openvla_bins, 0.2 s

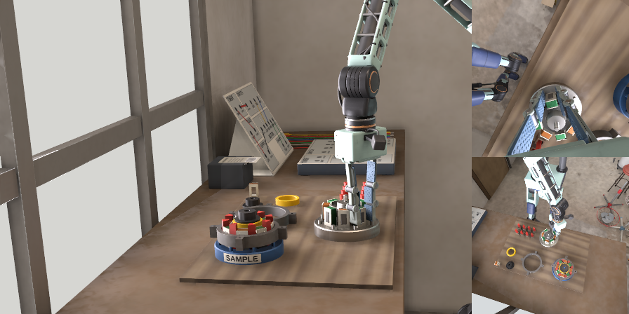R 272 119 1470, 6 98 20, -85 16 -50, 28. Base. Camera 495, -6 -98 -20

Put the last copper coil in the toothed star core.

129 127 127 128 128 128 51 128 128 128
